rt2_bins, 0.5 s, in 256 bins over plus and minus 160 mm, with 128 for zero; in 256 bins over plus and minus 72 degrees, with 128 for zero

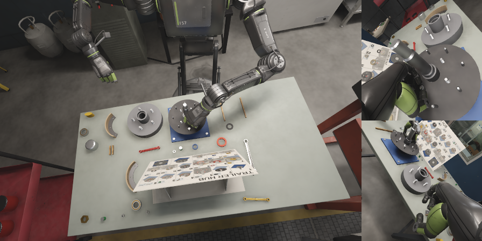R 321 -403 1014, 1 -1 -100, 77 64 0, 15, tips 17 26 106, 17 68 108, 6 44 74, -10 40 66, -21 39 60. L 501 17 923, -2 0 -100, -52 85 1, 6, tips 19 -32 106, 18 -62 106, 7 -43 68, -9 -41 60, -21 -40 54. Base. Camera 857 77 1761, -39 -14 -91, -9 99 -11

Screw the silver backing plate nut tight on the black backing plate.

0 128 128 128 128 128 128 217 128 128 128 128 128 128 128 128 128 128 128 128 128 128 128 127 130 128 127 127 216 237 127 128 128 127 128 129 127 128 132 128 128 133 128 129 132 128 128 128
